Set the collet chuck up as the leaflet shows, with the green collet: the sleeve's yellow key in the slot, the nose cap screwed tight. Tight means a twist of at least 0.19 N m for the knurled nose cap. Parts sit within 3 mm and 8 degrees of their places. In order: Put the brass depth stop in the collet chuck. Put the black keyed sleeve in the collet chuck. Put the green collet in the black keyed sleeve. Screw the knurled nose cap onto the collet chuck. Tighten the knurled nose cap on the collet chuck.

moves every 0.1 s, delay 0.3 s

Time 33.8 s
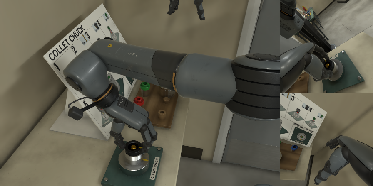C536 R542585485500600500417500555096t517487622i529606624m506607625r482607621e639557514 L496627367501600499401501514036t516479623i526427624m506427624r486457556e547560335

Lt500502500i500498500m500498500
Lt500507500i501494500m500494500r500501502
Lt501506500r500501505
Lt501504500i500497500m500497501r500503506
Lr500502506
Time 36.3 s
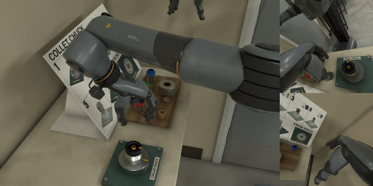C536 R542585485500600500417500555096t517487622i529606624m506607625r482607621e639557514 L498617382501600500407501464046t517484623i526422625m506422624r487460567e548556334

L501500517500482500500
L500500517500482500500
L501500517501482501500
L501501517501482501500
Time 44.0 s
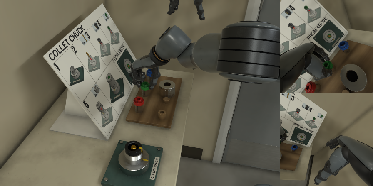C536 R542585485500600500417500555096t517487622i529606624m506607625r482607621e639557514 L506632445500600500583500444026t517474623i525432624m506432624r487460559e545552347

L501474499r500498499e505487496
L501474499e505487497
L500476499e505490496
L500480494
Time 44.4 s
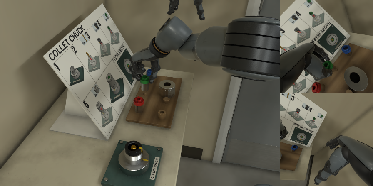C536 R542585485500600500417500555096t517487622i529606624m506607625r482607621e639557514 L505625444500600500583500444026t517474623i525432624m506432624r487459557e546549345

L500484489
L499490482
L498495477
L497499475
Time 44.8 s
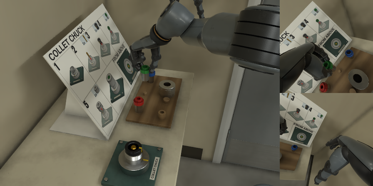C536 R542585485500600500417500555096t517487622i529606624m506607625r482607621e639557514 L505615443500600500583500444026t517474623i525432624m506432624r486457556e549545343

L497500475
L497500475
L498500475
L498500475
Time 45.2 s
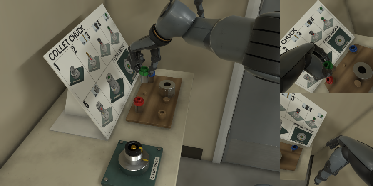C536 R542585485500600500417500555096t517487622i529606624m506607625r482607621e639557514 L505612434500600500583500444026t517474623i525432624m506432624r486457556e552544334

L498500474
L498500474
L498500474
L497500474
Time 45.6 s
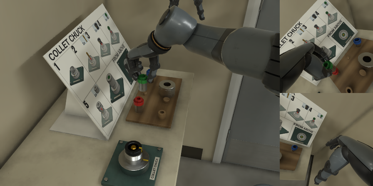C536 R542585485500600500417500555096t517487622i529606624m506607625r482607621e639557514 L503612423500600500583500444026t517474623i525432624m506432624r486457556e556546325

L496500473
L496499473
L497499474
L498499474
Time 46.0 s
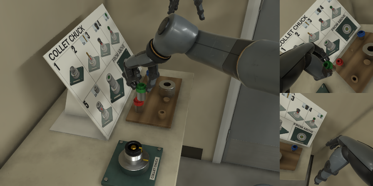C536 R542585485500600500417500555096t517487622i529606624m506607625r482607621e639557514 L502613411500600500583500444026t517474623i525432624m506432624r486457556e562547317

L499500474
L498499474
L497499474
L497500474
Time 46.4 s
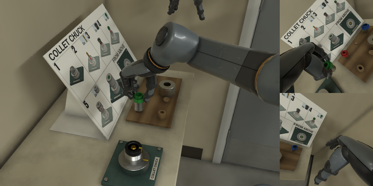C536 R542585485500600500417500555096t517487622i529606624m506607625r482607621e639557514 L500613400500600500583500444026t517474623i525432624m506432624r486457556e568549309

L497500475
L498500475
L498500474
L498500474
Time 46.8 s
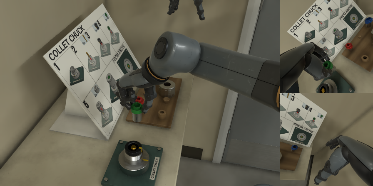C536 R542585485500600500417500555096t517487622i529606624m506607625r482607621e639557514 L499613388500600500583500444026t517474623i525432624m506432624r486457556e575550304

L497501476e513506491
L497502479
L497502482
L499504486
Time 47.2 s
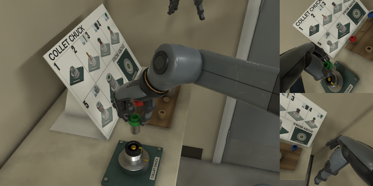C536 R542585485500600500417500555096t517487622i529606624m506607625r482607621e639557514 L498613377500600500583500444026t517474623i525432624m506432624r486457556e582552299

L499503491
L499501495
hold
hold
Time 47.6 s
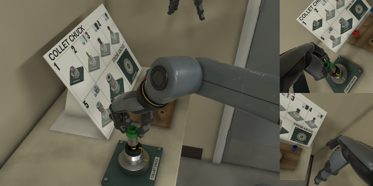C536 R542585485500600500417500555096t517487622i529606624m506607625r482607621e639557514 L497614369500600500583500444026t517474623i525432624m506432624r486457556e585553297

hold
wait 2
L501500501
L502500501500500501500
L502500501
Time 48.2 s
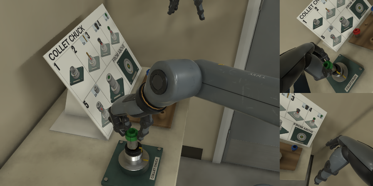C536 R542585485500600500417500555096t517487622i529606624m506607625r482607621e639557514 L496615367500600500583500444026t517474623i525432624m506432624r486457556e586554297

hold
L501500501
L501501501
hold
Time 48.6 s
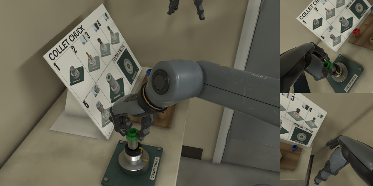C536 R542585485500600500417500555096t517487622i529606624m506607625r482607621e639557514 L497615368499600500583501444026t517474623i525432624m506432624r486457556e586554297

L501500500
hold
L501499500
hold
hold
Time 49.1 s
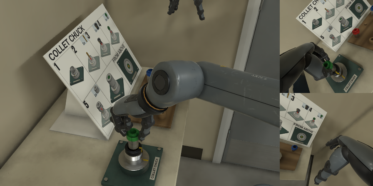C536 R542585485500600500417500555096t517487622i529606624m506607625r482607621e639557514 L497616368499600500583501444026t517474623i525432624m506432624r486457556e586554297

hold
L500499500
hold
L500500500
hold
L500501500
hold
L500501500
hold
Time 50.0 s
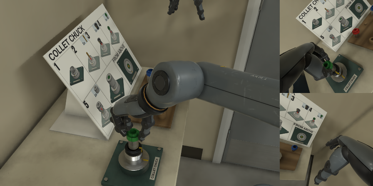C536 R542585485500600500417500555096t517487622i529606624m506607625r482607621e639557514 L497616368499600500583501444026t517474623i525432624m506432624r486457556e586554297

L501501500
L501501500
L500502500
hold
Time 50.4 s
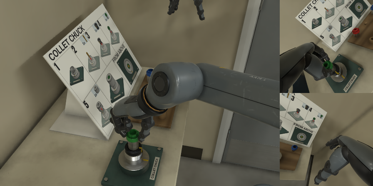C536 R542585485500600500417500555096t517487622i529606624m506607625r482607621e639557514 L497617368499600500583501444026t517474623i525432624m506432624r486457556e586554297

hold
hold
L501500500
L500501500
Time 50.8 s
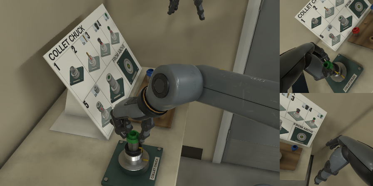C536 R542585485500600500417500555096t517487622i529606624m506607625r482607621e639557514 L497617368499600500583501444026t517474623i525432624m506432624r486457556e586553297

L500503500
L500503501
L501504500
L501505500
L500506500
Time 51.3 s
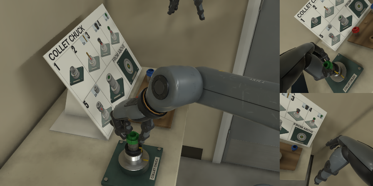C536 R542585485500600500417500555096t517487622i529606624m506607625r482607621e639557514 L497619368499600500583501444026t517474623i525432624m506432624r486457556e585553297

L501506500
L501506500
L501505500
L500505500
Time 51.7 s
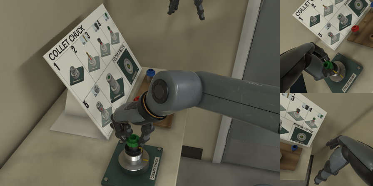C536 R542585485500600500417500555096t517487622i529606624m506607625r482607621e639557514 L497621368499600500583501444026t517474623i525432624m506432624r486457556e585553297

L500504500
L500503500
hold
L500500501
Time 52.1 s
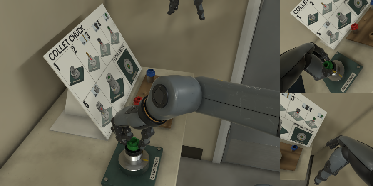C536 R542585485500600500417500555096t517487622i529606624m506607625r482607621e639557514 L497624368499600500583501444026t517474623i525432624m506432624r486457556e584553298

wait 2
Lt500489497i500505499m500505498
Lt500496500i500502500m500502500
Lt500501500i500499500m500499500
Lt500501500i500499500m500499500
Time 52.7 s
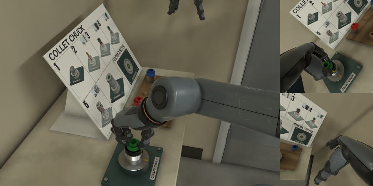C536 R542585485500600500417500555096t517487622i529606624m506607625r482607621e639557514 L497624368499600500583501444026t517474623i525432624m506432624r486457556e584553298

Lt500501500i500498500m500498500
Lt500502500i500498500m500498500
Lt500506500i501494500m500494500r500501502
Lr500501505
Lr500501505
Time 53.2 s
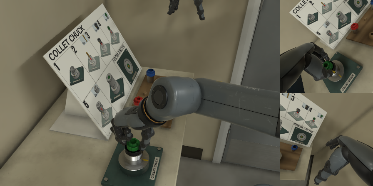C536 R542585485500600500417500555096t517487622i529606624m506607625r482607621e639557514 L497624368499600500583501444030t516477623i526430625m506430624r486457556e584553298

Lr500501505
Lr500501505
Lr500501505
hold
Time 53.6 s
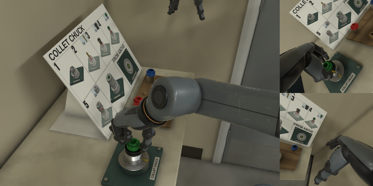C536 R542585485500600500417500555096t517487622i529606624m506607625r482607621e639557514 L497624368499600500583501444041t516482623i526424625m506425624r487458561e584553298

hold
L500495499t501506500i501494500m500494500
L500490500t501511500i501489500m500489500
L501483501t500514500i501486500m500486500
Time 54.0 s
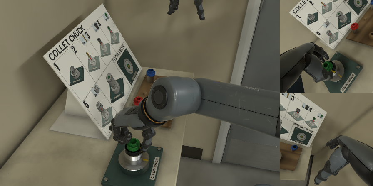C536 R542585485500600500417500555096t517487622i529606624m506607625r482607621e639557514 L497624368499600500583501444041t516482623i526424625m506424624r487459566e584553298

L502478504
L504482512
L506488519500500499500
L509494526
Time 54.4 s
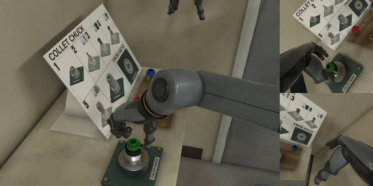C536 R542585485500600500417500555096t517487622i529606624m506607625r482607621e639557514 L497619368499600500583501444066t517494624i527412625m506412624r487459566e585553297

L511498530
L511499532
L511500531
L511502532
